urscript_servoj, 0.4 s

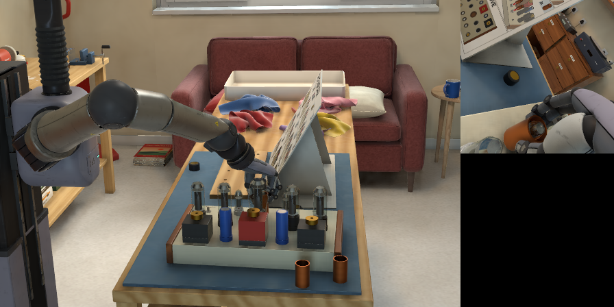R joints 126 36 47 109 -97 -31 48, 524 -31 94, 1 4 -100, 86 50 2, 21, tips 12 23 104, 20 57 105, 5 57 104, -8 36 47. Torso joints 730. Base. Camera 668 -1572 718, -13 94 -31, 99 13 -3
servoj([2.1925, 0.6222, 0.8195, 1.8975, -1.6876, -0.5464, 0.8393])
rq_move(188)
set_thumb([0.012, 0.023, 0.104])
set_index([0.020, 0.057, 0.105])
set_middle([0.005, 0.057, 0.104])
set_ring([-0.008, 0.036, 0.047])
set_torso([0.730])
set_base([0.000, 0.000, 0.0000])

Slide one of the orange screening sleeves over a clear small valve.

servoj([2.1860, 0.6183, 0.8148, 1.8987, -1.7057, -0.5396, 0.8561])
rq_move(235)
set_thumb([0.014, 0.040, 0.099])
set_index([0.019, 0.047, 0.102])
set_middle([0.005, 0.049, 0.102])
set_ring([-0.008, 0.037, 0.047])
set_base([0.000, 0.000, 0.0001])
